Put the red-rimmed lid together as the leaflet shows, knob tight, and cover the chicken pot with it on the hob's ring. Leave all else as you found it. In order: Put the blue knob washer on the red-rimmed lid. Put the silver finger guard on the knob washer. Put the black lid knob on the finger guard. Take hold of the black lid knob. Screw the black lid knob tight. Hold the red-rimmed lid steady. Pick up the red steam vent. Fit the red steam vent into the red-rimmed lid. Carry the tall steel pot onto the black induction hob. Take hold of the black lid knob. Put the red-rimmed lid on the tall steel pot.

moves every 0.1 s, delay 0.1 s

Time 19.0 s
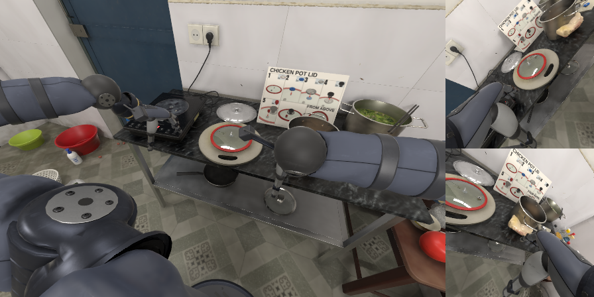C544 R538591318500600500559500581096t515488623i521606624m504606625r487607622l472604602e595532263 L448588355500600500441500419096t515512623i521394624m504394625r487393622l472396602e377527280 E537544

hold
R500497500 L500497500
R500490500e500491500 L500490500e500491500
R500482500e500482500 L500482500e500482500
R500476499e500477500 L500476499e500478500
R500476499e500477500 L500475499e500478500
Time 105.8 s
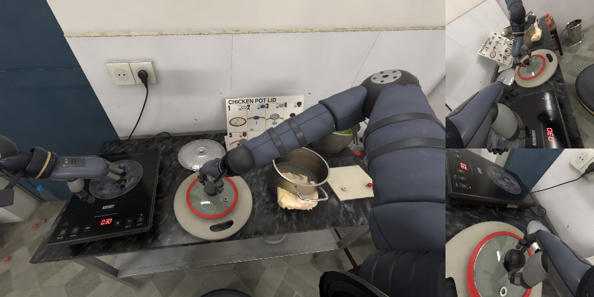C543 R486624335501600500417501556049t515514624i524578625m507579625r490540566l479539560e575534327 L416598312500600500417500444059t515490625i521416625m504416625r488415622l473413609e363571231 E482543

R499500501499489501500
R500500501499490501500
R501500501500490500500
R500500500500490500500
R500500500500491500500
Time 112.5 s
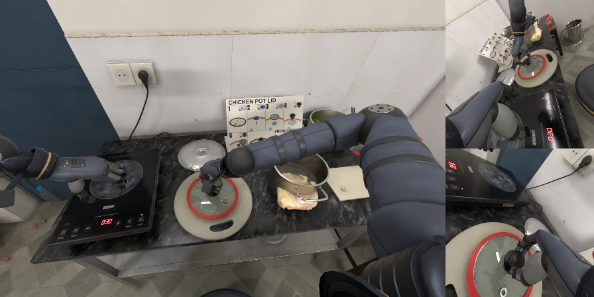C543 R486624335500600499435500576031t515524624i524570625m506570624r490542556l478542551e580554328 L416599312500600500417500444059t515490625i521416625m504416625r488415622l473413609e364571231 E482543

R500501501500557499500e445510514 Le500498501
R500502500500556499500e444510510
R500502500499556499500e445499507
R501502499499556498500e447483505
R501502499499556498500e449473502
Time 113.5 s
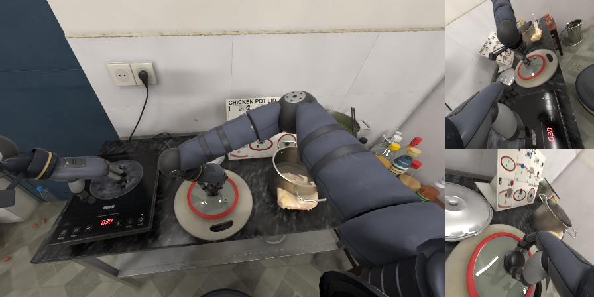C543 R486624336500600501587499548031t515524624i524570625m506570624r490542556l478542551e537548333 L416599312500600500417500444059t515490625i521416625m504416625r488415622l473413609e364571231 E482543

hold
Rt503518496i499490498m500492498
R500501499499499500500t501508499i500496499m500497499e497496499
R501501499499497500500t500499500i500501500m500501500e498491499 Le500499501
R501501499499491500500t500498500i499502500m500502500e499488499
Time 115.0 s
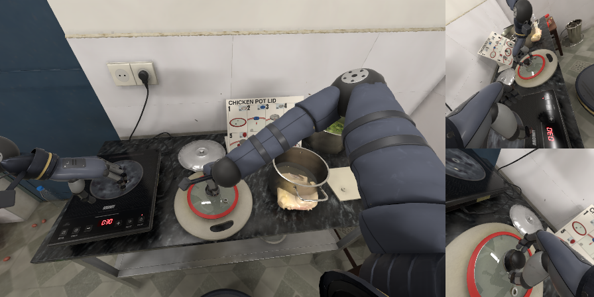C543 R486624335501600500447501585048t515515624i523578625m506578625r490540565l478540557e569536330 L416599312500600500417500444059t515490625i521416625m504416625r488415622l473413609e364571231 E482543

R501500501500448501500l500500502
R500499502500461501500r500500501l500500502e508477492
R499498502500479501500
R499499501500488501500
R500500500499490500500l501499500
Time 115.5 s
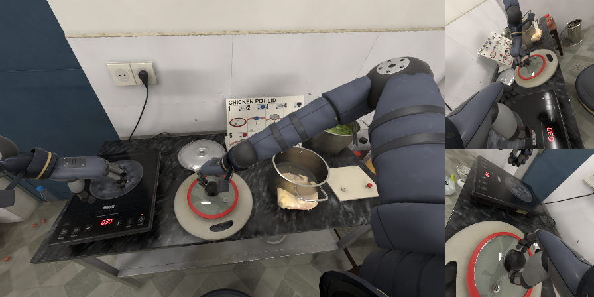C543 R487624335500600500408500539048t515515624i523578625m506578625r490540566l478540559e574529327 L416599312500600500417500444059t515490625i521416625m504416625r488415622l473413609e364571231 E482543

R501500501499491500500
R500500501500491500500
R500500500500490500500
R500500500500490500500e489489499
R500499500500490500500e498498500
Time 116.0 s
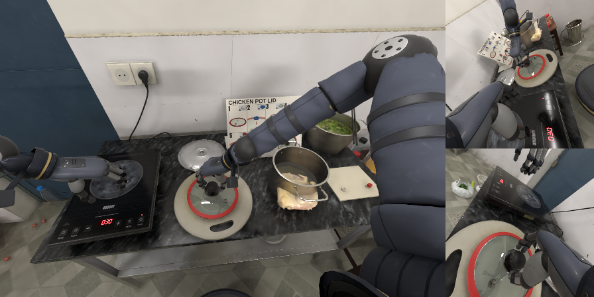C543 R487624336500600500403500524048t515515624i523578625m506578625r490540566l479539559e568522326 L416599312500600500417500444059t515490625i521416625m504416625r488415622l473413609e364571231 E482543

R501500500500490500500e503505501
R500500501500489500500e513516502
R499501500500485500500
R500500499500481500500
R502500500500479500500
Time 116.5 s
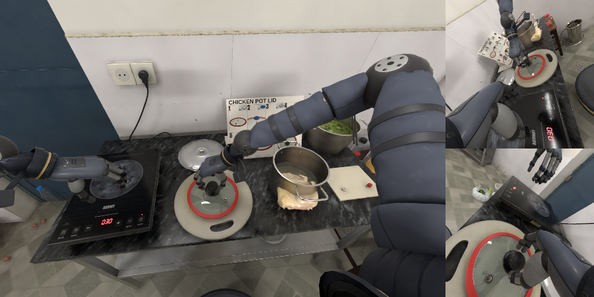C543 R486624336500600500400500501048t515515624i523578625m506578625r490540566l479539559e574528327 L416598312500600500417500444059t515490625i521416625m504416625r488415622l473413609e364570231 E482543

R501500500500479500500
R499500500500478500500
R499500500500468500500
R500500500500457500500
R501500500500451501500e470519511
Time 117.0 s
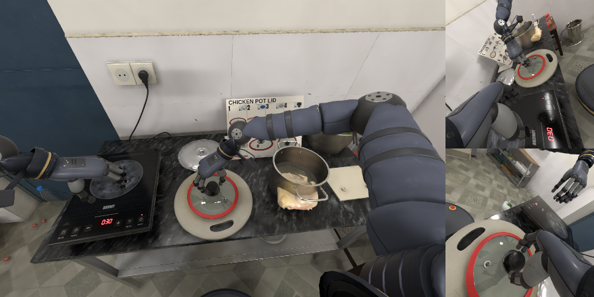C543 R487624336500600500416500446048t515515624i523578625m506578625r490540566l479539559e576549330 L416598312500600500417500444059t515490625i521416625m504416625r488415622l473413609e363570231 E482543

R500500500500448501500
R499499500500447500500e453507511
R499500500500446499500
R500500500501446499500e452499505
R501501500501446499500
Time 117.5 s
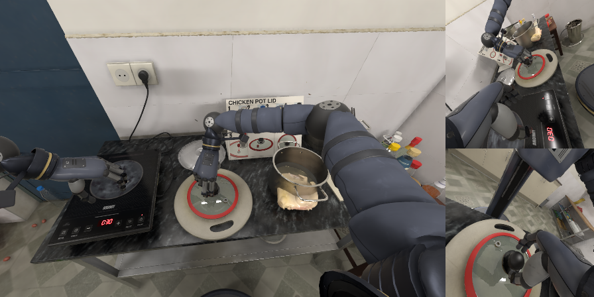C543 R487624335499600499498499400048t515515624i523578625m506578625r490540566l479539559e553554334 L416599312500600500417500444059t515490625i521416625m504416625r488415622l473413609e364571231 E482543

R500500501501447499500e457496500
R500500500501447499500
R500500501502446499500e470491497
R500500501502447499500
R500500501502455499500e482488497
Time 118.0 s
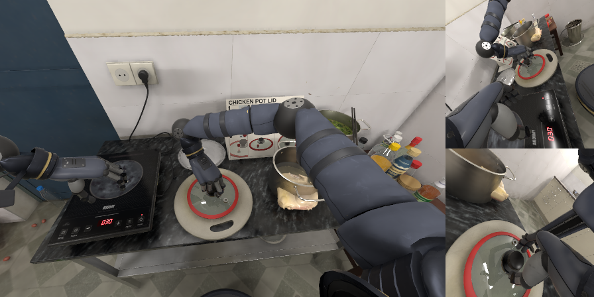C543 R486624335500600499582500443048t515515624i523578625m506578625r490540566l479539559e536551333 L416599312500600500417500444059t515490625i521416625m504416625r488415622l473413609e364570231 E482543

R500500501501467499500
R501500501501481500500
R501500500500493500500
hold
hold
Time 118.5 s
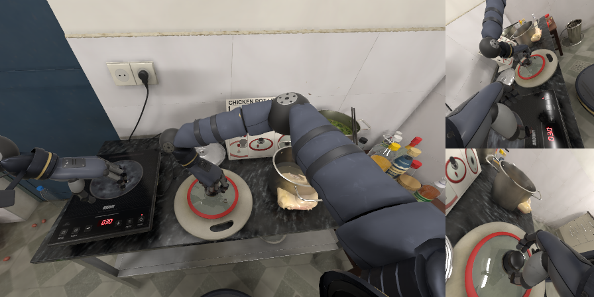C543 R487624336500600499596500472048t515515624i523578625m506578625r490540566l479539559e533549332 L416599312500600500417500444059t515490625i521416625m504416625r488415622l473413609e363571231 E482543

hold
R500500501501501500500t500507500i500494500m501494500
R501500501500502500500t500512500i500488500m501489500
R501500500500502500500m500489500
R501500500500503500500t500504500i500499500m500499500
R501500500500506500500t501512497i499498499m500499499r500500497l500501498
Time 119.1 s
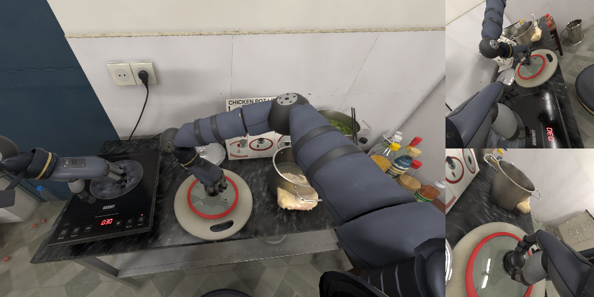C543 R487624336500600500595500469034t515521625i524570626m506570625r490540566l479539559e533549333 L416599312500600500417500444059t515490625i521416625m504416625r488415622l473413609e363571231 E482543

R500500500500510500500t502521494i499494498m500495497l500500497
R500500500500518500500i499491498m500492497r500500497
R501500500500529500500t503521494i499487497m499488496r500500497l501500498e508504501
R501500500500542500500i498486497r500500497l501501498
R500500500500551500500r500500497l501501498e523507503
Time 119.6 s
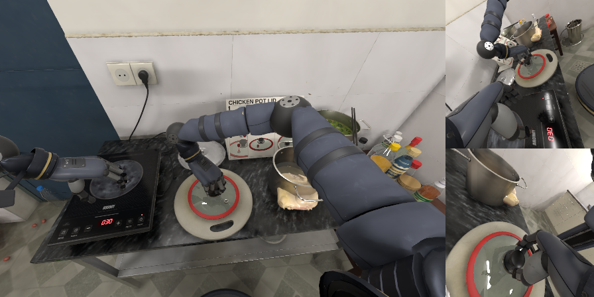C543 R487624336501600500572500431032t515525624i524571625m506571624r490540561l479539556e537552333 L416599312500600500417500444059t515490625i521416625m504416625r488415622l473413609e364571231 E482543

R500500500500555501500m500489497r500500497l500500498
R500500500500555501500l500500498e538505502
R501500500500555500500r500501497l500500498
R501500500500556500500e548498497
R501500500500556501500
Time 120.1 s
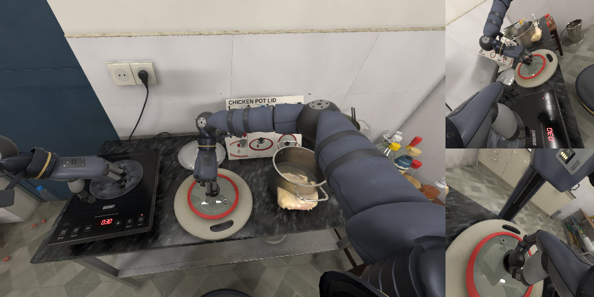C543 R487624336501600500478500402032t515524624i524571625m506570625r491541558l479540553e557553334 L416598312500600500417500444059t515490625i521416625m504416625r488415622l473413609e363570231 E482543

R500500500501555501500i499488497m500490497r499501499l500501499e551494491
R500500500501555500500
R500500500500554500500e540484487
R500500499500546501500r500501499l500501499e528479489
R500500499501537501500
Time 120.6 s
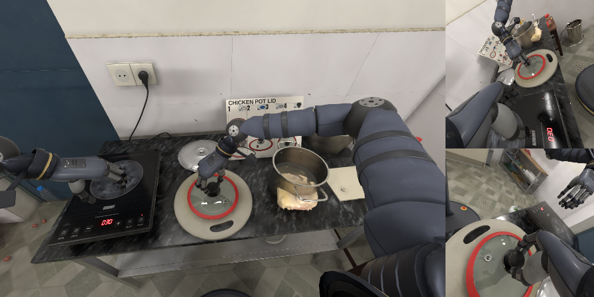C543 R487624336500600500407500463031t515524624i524571625m506570625r490541557l478541551e579547328 L416599312500600500417500444059t515490625i521416625m504416625r488415622l473413609e363571231 E482543

R500500499501533500500e503468495
R499500499500528500500e491460497
R500500500500521500500
R500500500500517500500e483468498
R501500500500516500500e489480498
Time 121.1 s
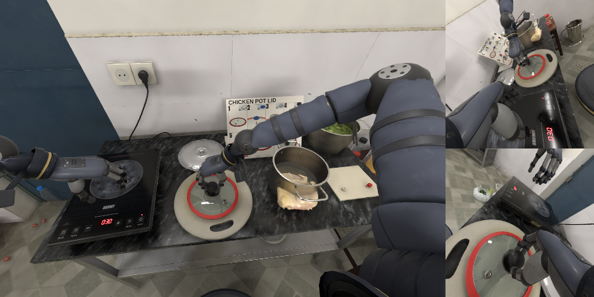C543 R487624336500600500400500509031t515524624i524571625m506570625r490542556l478542551e575529327 L416599312500600500417500444059t515490625i521416625m504416625r488415622l473413609e364570231 E482543

R500500499499516500500
R500500499499516500500e516522501
R500500500500516500500
R500501500500522500500e520540500
R500501500500536499500e516554501
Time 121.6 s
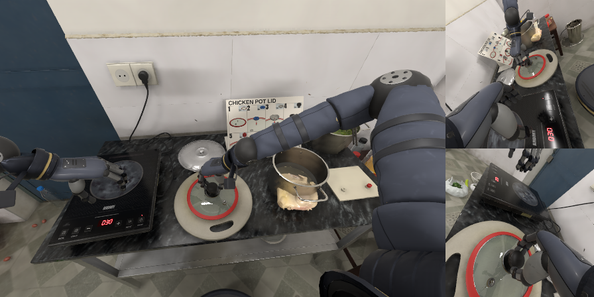C543 R487624335500600500408500540031t514524624i524570625m506570625r490542556l478542551e581539327 L416599312500600500417500444059t515490625i521416625m504416625r488415622l473413609e363571231 E482543

R501501501500548500500
R501501502501554500500
R500501501501555500500
R499501500500556499500e449516515
R499501500500556499500e442508513
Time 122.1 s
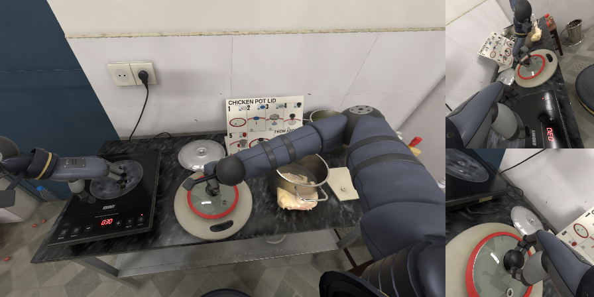C543 R487624336499600500470500595031t515524624i524570625m506570625r490542556l478542551e574555330 L416599312500600500417500444059t515490625i521416625m504416625r488415622l473413609e363571231 E482543

R499501500500556499500e444508509
R500501500500556499500e447496506
R500502499499556499500t504522494i497488497r500501500e448480503
R500501499499552498500e454473499 Le500497500
R500501499499542498500e464475497
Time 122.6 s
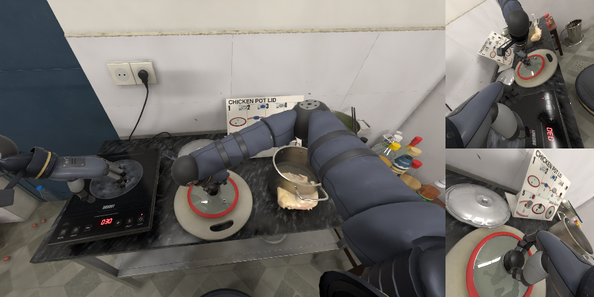C543 R487624336499600501572500569031t514524624i524571625m506570625r490543556l478542551e542551334 L416599312500600500417500444059t515490625i521416625m504416625r488415622l473413609e364570231 E482543

R500501500499529499500e477484497
R501501500499514500500
R501501500
hold
R500501500500500500500
hold
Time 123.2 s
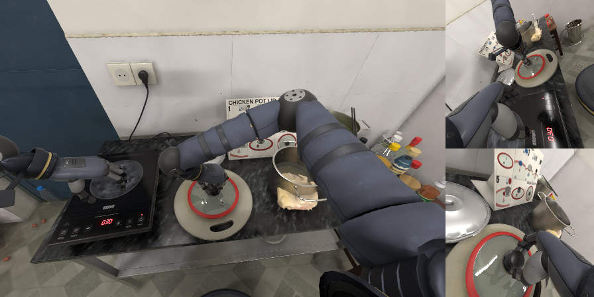C543 R487624336500600500588500548031t514524624i524571625m506570625r490543556l478542551e537547333 L416599312500600500417500444059t515490625i521416625m504416625r488415622l473413609e363570231 E482543

Rt505522494
hold
Re503514501
Re508525502 Le500500500
Re510528501
Re508526500
hold
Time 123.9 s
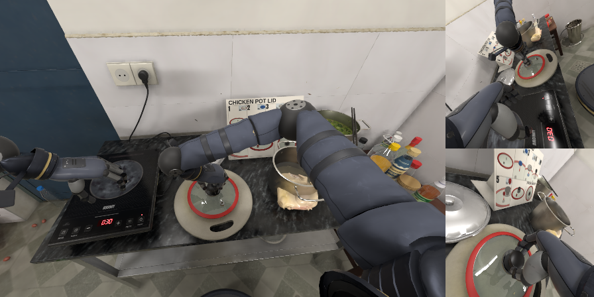C543 R487624336500600500588500548031t515524624i523571625m506570625r490543556l478542551e540557333 L416599312500600500417500444059t515490625i521416625m504416625r488415622l473413609e363570231 E482543

Re501509499
hold
hold
hold
R500501500500499500500t504518496i498490498m500493498e501495501 L511505502
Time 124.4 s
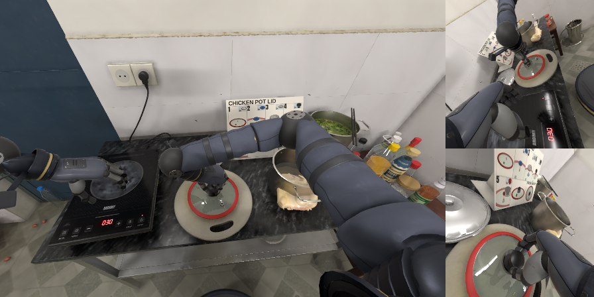C543 R487625336500600500588500548031t515524624i523571625m506570625r490543556l478542551e540560333 L416599312500600500417500444059t515490625i521416625m504416625r488415622l473413609e363570231 E482543

R501501500500496500500t501507499i499496499m500497499e501492501 L524511505
R501501500500490500500t500499500i500501500m500501500e503491501 L535517507
R501501500499482500500t500498500i500502500m500502500 L542521509
R500501501499467500500t499497500i500503500m500504500 L547524509
R500500501500453500500t499497500i500504500m500504500 L549524508500501500500
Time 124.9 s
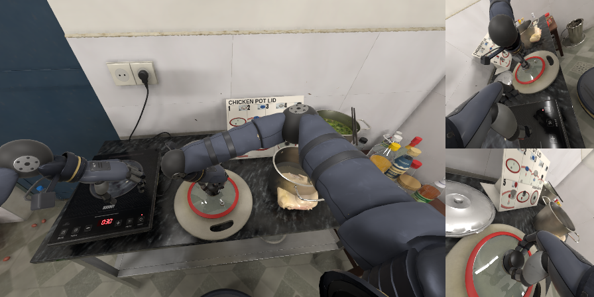C543 R487624336500600500576500565036t515521624i523573625m506571625r490543556l478542551e544555334 L432607316500600500417500444059t515490625i521416625m504416625r488415622l473413609e368577242 E482543

R501499500501447500500t499493500i500506500m500507500r500499504l500499501e531479500 L550524507
R501499500500446500500i500504500l501498505 L549524506
R500499500500445500500t500496500r500497504l500499504e545482495 L543524506
R500500499500445501500m501501500r500499505l500499503 L537524506
R500499499500446501500r500499505l500500502e549486488 L528523505
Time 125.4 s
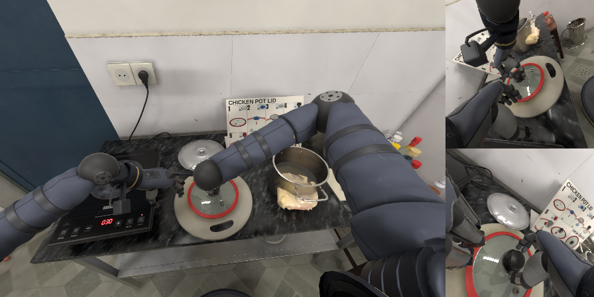C543 R487624336501600500488500599049t514515624i523578625m506579625r490541560l478540555e565546332 L457620320500600500417500445059t515490625i521416625m504416625r488415622l473413609e380587256 E482543

R500499500500446501500 L520523503
R500499500500446500500l500500502e534481486 L510521502
R500499500499448500500m500500501r500500502 L504518500
R500498500499458501500r500500501l500500502e506476493 L500513500
R499498501500470502500e499483497 L499510499
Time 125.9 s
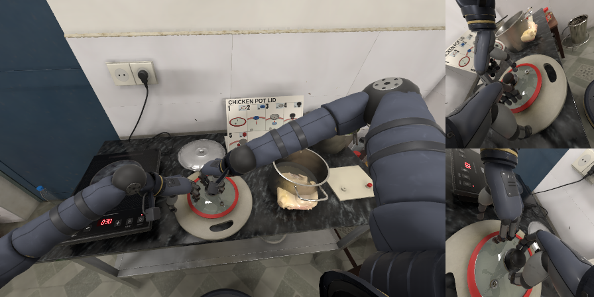C543 R487624335502600500415501552049t515514624i523578625m507579625r490540565l478540557e578537327 L464630321500600500417500445059t515490625i521416625m504416625r488415622l473413609e383592258 E482543

R499499501500483502500e497491499 L499508499
Rl501500501 L499508499
L499510500
L499511500i500499501m500499500
Rl500499501 Li500498501
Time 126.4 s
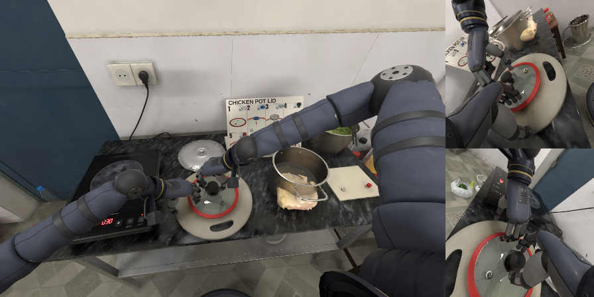C543 R487624336499600500403499526049t515514624i523578625m507579626r490540566l479540559e578533327 L464633322502600502417502445058t515490625i521417625m504417625r488415622l473413609e384593257 E482543

R500501502 L498511499
Li500497501m500498501
Li501496501
Lm500498501
hold
Li501496501m500498500
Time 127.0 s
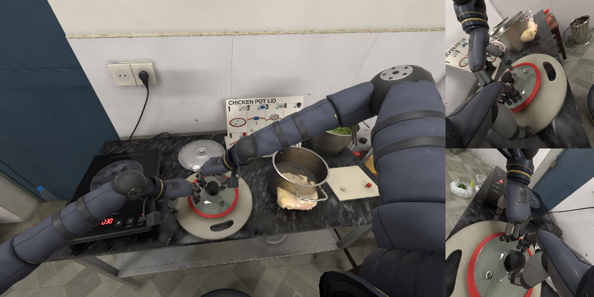C543 R487624336499600500403499526049t515514624i523578625m507579626r490540566l479539560e578533327 L464633322503600502417504445059t515490625i521417625m504416625r488415622l473413609e383594256 E482543

hold
R500501502 Li501495501
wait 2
R500501502 Li500494500
hold
Lm499500500
R500501503t500508500i500493500m500492500 Li501494500
R499502504t500512500i500488500m500487500e499504501 L499511500
R499502505t500512500i500488500m500487500e500505501 Li501493501m500501501
Rt500504500i500495500m500494499e501503500
Rt501506498
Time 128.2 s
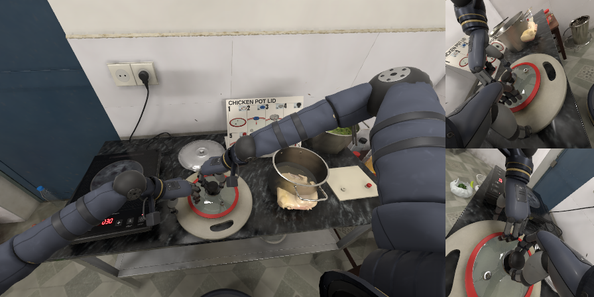C543 R487624337499600500403499526034t515520625i524569626m507569626r490540566l479539560e578534328 L464633322503600502417504445059t515490625i521417626m503415625r488415622l473413609e383594256 E482543

Rt501522494i499491497m499490495r500500498l500501498 Lm501500500
R500502503t503536488i498484495m499484493r500500497l501500497 Li501493500
R499502502500501500500t503540485i498482494m499482492l501501497e502508501
R499503502500504500500i497481494m499481493r500500497l501501497e505513501 Li501492500
R500504502499509500500r500500497
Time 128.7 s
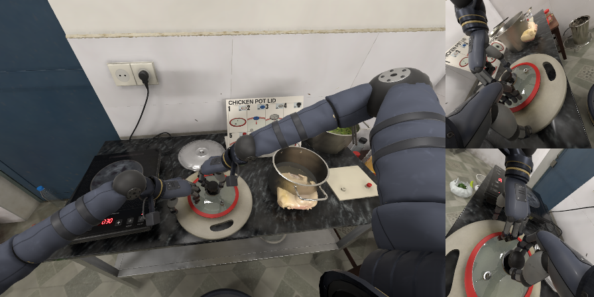C543 R487625337500600500404500527031t515522624i524568625m506568625r490540563l479539557e579536328 L464633322503600502417503445059t515490625i521416626m504416626r488415622l473413609e383593256 E482543

R500505502499515500500l500500498 Li501492500
R500505502500521500500t506539485m500481492r500500497l500500498 Li501492499
R501505503500524500500
R501505504500525500500t509539485m499481492r500501497l500501498
R501505504500526500500e493515504
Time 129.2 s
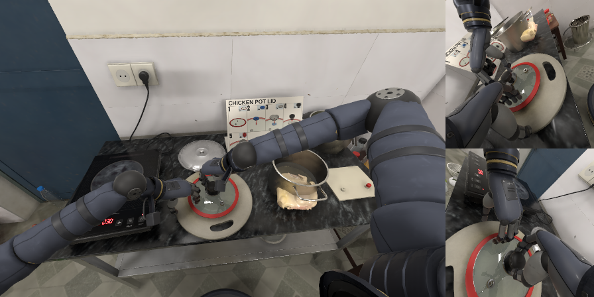C543 R486625337500600500417499556031t511522624i524567625m507568625r490540559l479540554e581546328 L464633322502600502417503445059t515490625i521416625m504416625r488415622l473413609e383594257 E482543

R501505503500526500500e488511506
R502505503500526500500t511538485i498483494r499501498l500501498e485509506 Lm499499500e503501502
R501505504500526500500
R501505503499525500500
R501505502499523500500t514538486i497485495r500502499 Li501495501
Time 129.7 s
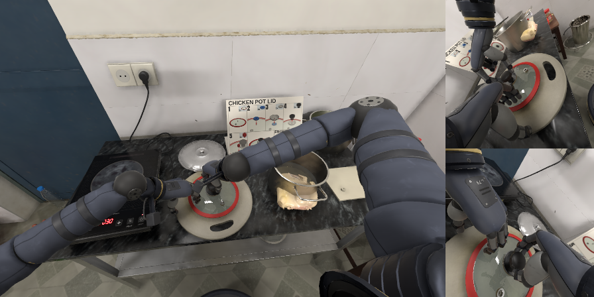C543 R487625338499600501451499587030t509522624i525566625m506568625r490542556l478542551e574550331 L464633322502600502417503445060t515490625i521414624m504416625r488415622l473413609e383594257 E482543

R501505502500521499500
R501505502500519499500
R501505502499518500500t517537486i496485495m499482492e482505504 Li501495501
R501505501499517500500e485503504
R501506501499514500500 Li501496501
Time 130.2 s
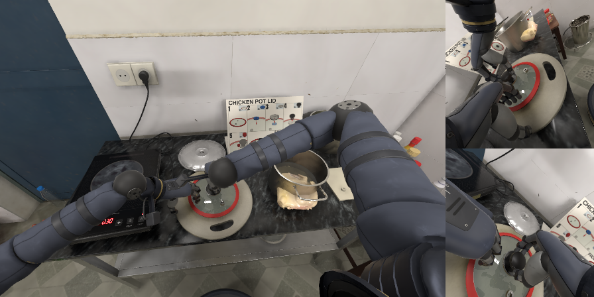C543 R487625338500600501479499598030t507522623i525566625m506568625r490543556l478542551e567553333 L464633322503600502417503445060t515490625i521415625m503415625r488415622l473413609e383594257 E482543

Rt519538486 Lm501500500
R501505501
Rt521539485i497484495m500481493
hold
R501505501500499499500t513523494i498491497m500489496 Li501496500
R501503501500493499500t501502500i499499500m499499500
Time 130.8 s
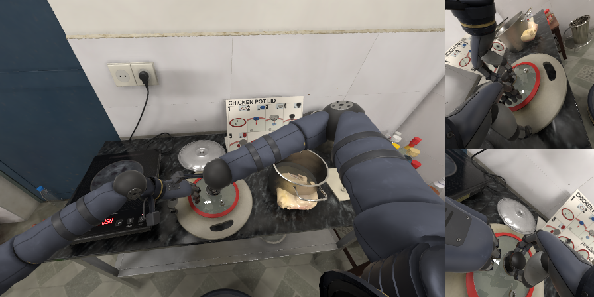C543 R487625338500600501489499599030t508522624i525566625m506569625r490543556l478542551e565553333 L464633322503600502417504445060t515490625i521415626m504415625r488415622l473413609e383594256 E482543

R500502501499487500500t499499500i500501500m499501500 L499507499
R500501502499485500500t499497500i500502500m499502500 L498499499497498503500
R503496502500487500500t499497500i500503500m500504500 L495490499498494503500i501498500
R506486503t501495500i500507500m500507500r500499502l500499501 L490482499499488502500
R514478504500499501500t504495500i499508500r500498504l500498504e520483493 L484477498499484501500i500503500
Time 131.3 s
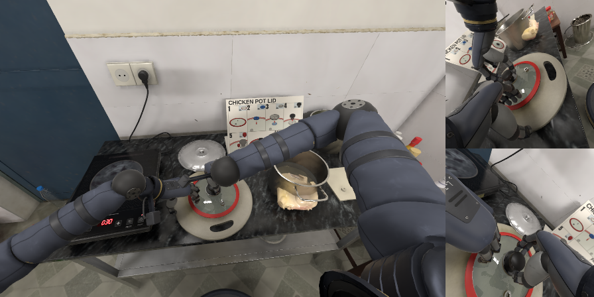C543 R487624337500600500469500595037t508518624i525569625m505571626r490543556l478542551e570552331 L463631321501600500419501441062t515490625i522412626m504415625r488415622l473413609e383593255 E482543

R525475506500503500500t506498500r500497505l501497504 L478477497499483501500i499504500
R537474510500506500500m501502499r500499506l501499505 L474477496500483501500
R544474514499506500500t503502501m501501500 L472479496500482500500
R548475515499506500500r500500504l500500503 L471480496500482500500
R549478514500506500500t501501500e545494468 L472481495500483500500
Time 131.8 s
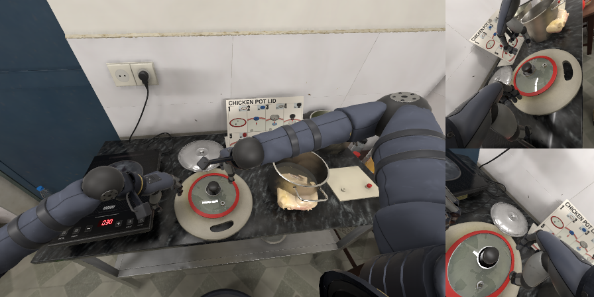C543 R505610343500600500475500597047t514515624i524577625m506578625r490541563l479540557e593544320 L449618319500600500444500417060t515491625i521416626m504415625r488415622l473413609e375587248 E482543

R550481513500506500500r500500502l500500502e544496464 L472481496500483500500
R552484511500506499500t501500500r500500502 L471482496499482500500
R554487509500506499500 L470482496499482501500
R554491507500506500500 L471481497500483501500
R554494505500506500500 L473483497500483500500
